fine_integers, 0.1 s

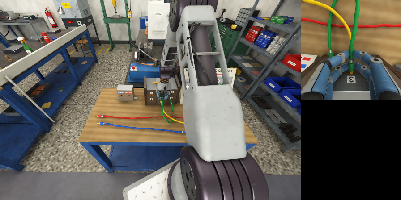R 709 -197 945, 0 0 -100, 35 94 0, 6, tips 18 -10 148, 18 11 147, -18 14 146, -18 -13 145. Base. Head -25 45. Camera 175 156 1547, 64 -30 -71, -42 -91 0
70863,-19686,94468,-5604,-30886,-22,563,1796,-1021,14805,1842,1142,14739,-1842,1405,14596,-1842,-1283,14529,0,0,0,-4367,7850

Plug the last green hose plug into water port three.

70691,-19602,94571,-5598,-30980,6,0,1811,1989,13050,1842,-2629,12290,-1842,-2111,12544,-1842,2056,12609,-2,-3,0,-4390,7848
